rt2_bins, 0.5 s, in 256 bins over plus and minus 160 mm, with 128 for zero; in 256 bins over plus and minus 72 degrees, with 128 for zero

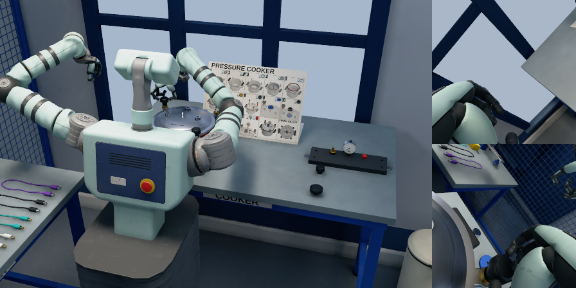R 506 108 1034, -1 0 -100, -24 97 0, 24, tips 14 14 90, 13 65 91, 5 37 62. L 464 378 1116, 0 0 -100, -100 0 0, 18, tips 14 -18 91, 14 -60 92, 5 -37 63. Base. Camera -1154 -606 1924, 82 25 -52, 28 -96 -1

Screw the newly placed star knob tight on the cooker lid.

0 128 128 128 129 128 173 199 128 130 128 128 124 127 128 128 128 128 129 128 128 128 128 200 128 128 128 128 128 128 128 128 128 128 128 128
